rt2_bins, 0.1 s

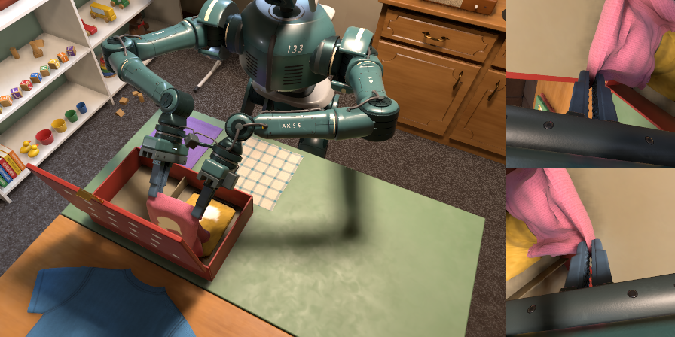R 626 -95 211, 80 7 -60, 60 -24 77, 5. L 635 20 209, 78 -16 -61, -62 -7 -78, 6. Base. Camera 996 314 946, -56 -25 -79, -39 92 -1

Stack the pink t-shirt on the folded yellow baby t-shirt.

0 130 128 126 128 125 128 244 129 128 126 128 128 128 242 128 128 128
